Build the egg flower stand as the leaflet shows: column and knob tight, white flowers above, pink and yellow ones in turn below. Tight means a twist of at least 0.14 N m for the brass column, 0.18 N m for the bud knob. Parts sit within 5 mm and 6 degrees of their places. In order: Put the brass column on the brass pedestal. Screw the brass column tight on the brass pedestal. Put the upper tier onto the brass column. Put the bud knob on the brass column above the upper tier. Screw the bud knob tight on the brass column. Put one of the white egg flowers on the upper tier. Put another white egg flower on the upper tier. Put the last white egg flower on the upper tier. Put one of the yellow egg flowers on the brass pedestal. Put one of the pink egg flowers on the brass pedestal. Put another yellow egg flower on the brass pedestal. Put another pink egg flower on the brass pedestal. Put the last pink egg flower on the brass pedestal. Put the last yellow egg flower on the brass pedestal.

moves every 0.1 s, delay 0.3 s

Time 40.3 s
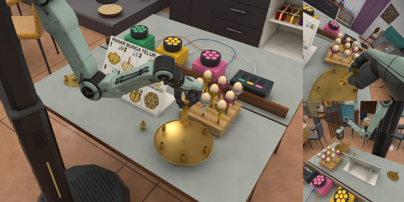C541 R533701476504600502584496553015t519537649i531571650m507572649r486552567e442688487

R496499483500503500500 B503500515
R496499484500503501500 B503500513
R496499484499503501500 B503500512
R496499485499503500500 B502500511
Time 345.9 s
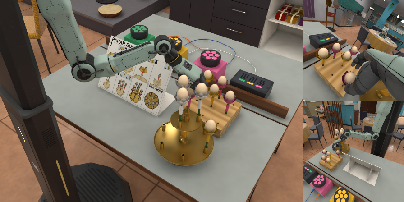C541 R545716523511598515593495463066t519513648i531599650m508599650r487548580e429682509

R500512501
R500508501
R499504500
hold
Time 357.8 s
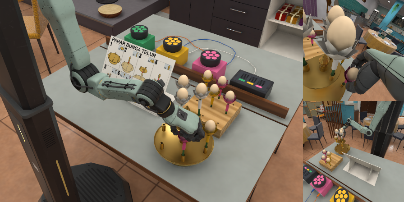C541 R530709441509598517596496474050t519521648i531591650m508589649r487551568e434679488

Rt500512498i500492499m500493499
Rt501512498i499492499m500492499
Rt501511498i499492499
Rt501509499i499492499m500495500
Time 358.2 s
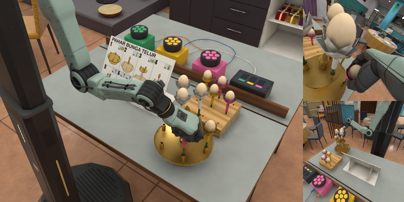C541 R530710441508598516596497474038t519528648i531585650m508585649r487551568e434679488

Rt500506499i500495499
Rt500501500i500499500m500501500
Rt500499500i500502500m500502500
Rt500499500m500503500
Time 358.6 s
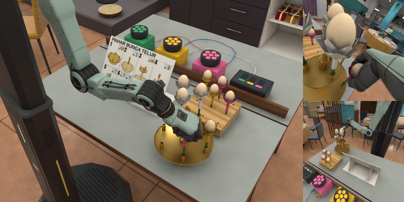C541 R530710441508598517596497474027t519533647i531581649m508578648r487551568e434679488

Rt500499500i500502500
Rt500498500i500502500m500502500
Rt501496500i500504500m500504500
Rt501491500i500508500m500510500r500499503
Rt501488501i500511501m500515501r500498507
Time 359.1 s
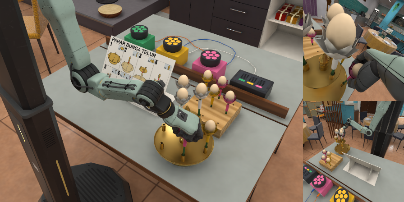C541 R530710441508598517596497474031t519532648i531583649m508581649r487551568e434679487

Rt500486501i500511500m500518500r500497508
Rt500489501i500508501m500510501r500498508
Ri500504500m500503500r500499505
Rt500498500r500500504
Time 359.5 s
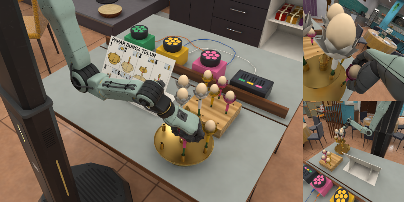C541 R530710441508598517596497474048t519523648i531591650m508590649r487550570e434679488

Rm500498500
hold
hold
hold
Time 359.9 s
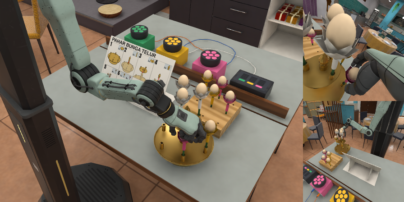C541 R530710441508598517596497474067t519513649i531598650m508600650r487548579e434679488

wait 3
R501491499
R500481497
R497470493500502499500
R491465491500505499500
R478471493500508499500
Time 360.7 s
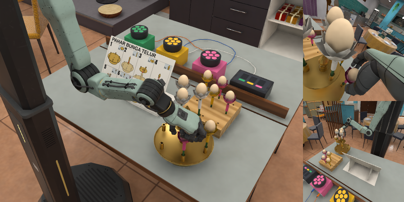C541 R530707441508598516596497474066t519513649i531599650m508599650r487548580e435679487

R466482498500510500500
R458491506500511501500
R457495514499511501500
R460500522499510501500
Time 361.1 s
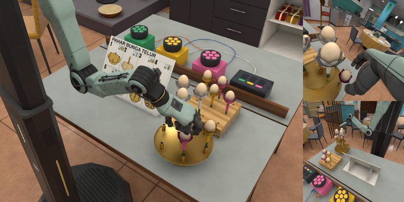C541 R524694438511598515594495465066t519513649i531599650m508599650r487548580e434678486

R465503528500508502500
R470505533500507502500
R474505536500506501500
R478505539499506501500
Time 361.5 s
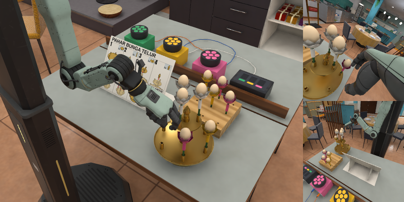C541 R506692445513598512587494451066t519513649i531599650m508599650r487548580e421682497

R482504542499506501500
R488502543500506501500
R493501541500505501500
R498501538500503501500
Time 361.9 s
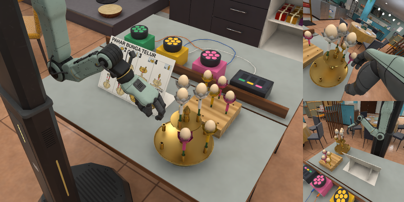C541 R496694461513599509581495442066t519513649i531599650m508599650r487548580e406683511

R502501535501503501500
R506501533501503500500
R509501533500503500500
R512500532500504501500
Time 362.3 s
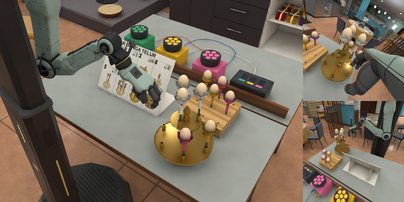C541 R494695479513599507577495436066t519513649i531599650m508599650r487548580e392681514

R517500533501504501500
R523500534501505500500
R528501533501505500500
R531501532501505500500
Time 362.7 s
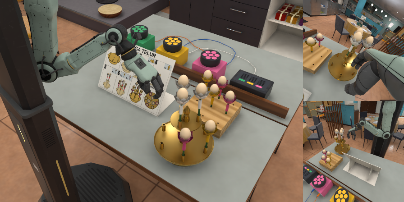C541 R498695493513599506573495432066t519513649i531599650m508599650r487548580e391681508

R532501531501506500500
R532501530500506500500
R535501527500507500500
R539501524501509500500
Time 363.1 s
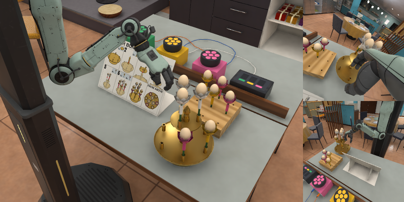C541 R511695508513599505567495426066t519513649i531599650m508599650r487548580e406683505

R541501520501511500500
R542500517500512500500
R542501512500512500500
R543503508500512499500
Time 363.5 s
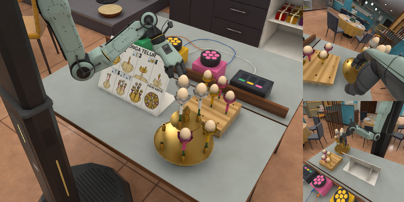C541 R527696519514599504556496418066t519513649i531599650m508599650r487548580e426682511

R543504504500512499500
R542504501501512499500
R540506502501512499500
R537509504500512500500
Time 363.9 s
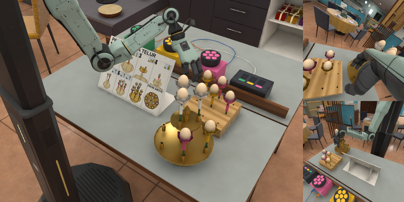C541 R546697524514599501540495408066t519513649i531599650m508599650r487548580e446676519

R532512505500512500500
R527516505500511499500
R523519505500510499500
R518521504500508499500
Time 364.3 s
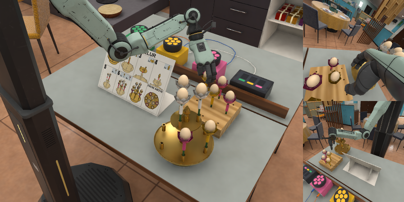C541 R563700525513599499522496403066t519513649i531599650m508599650r487548580e464667524

R513522503500507499500
R507522501
R502520500
R499518500
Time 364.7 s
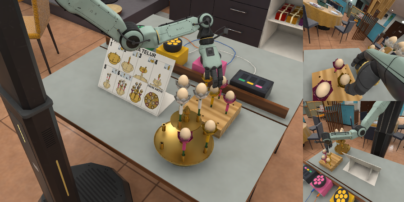C541 R573709527513599496507495400066t519513649i531599650m508599650r487548580e477656529

R499515500
R500515501
R500516501
R501513501
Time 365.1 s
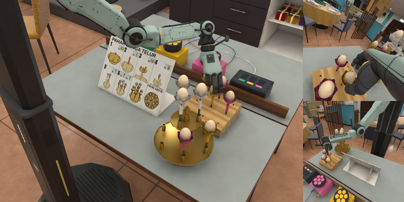C541 R574718527514599496505495400066t519513649i531599650m508599650r487548580e480653530

R500508500
R500504499
hold
hold
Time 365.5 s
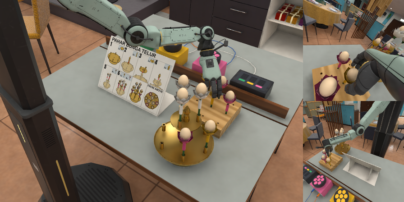C541 R574724527514599496505495400066t519513649i531599650m508599650r487548580e481652530

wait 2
R500499501t500503500i500497500m500497500
Rt500505500i500495500m500495500
hold
Rt500504500i500495500m500495500
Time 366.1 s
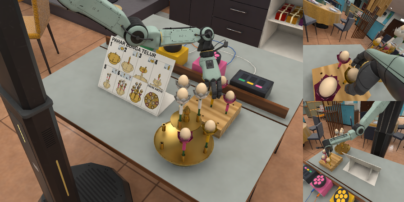C541 R574724527514599496505495400066t519513649i531599650m508599650r487548580e481652530

Rt500504500i500495500m500495500
Rt500504500i500495500m500495500
Rt500499500i499500500m500495500
Rt500503500i499498500m500499500
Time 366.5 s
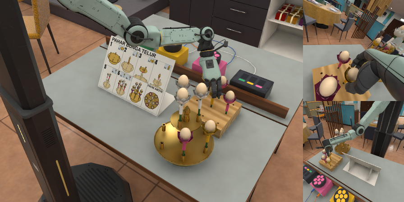C541 R574724527514599496505495400056t519518649i531593650m508593650r487548580e481652530

Rt501510499i499496499m500498499r500500497
Rt501517498i500492499m500495499r500500496
Rt501517498m500494498
Rt501516498i499491499m500492498r500500496
Ri499490499
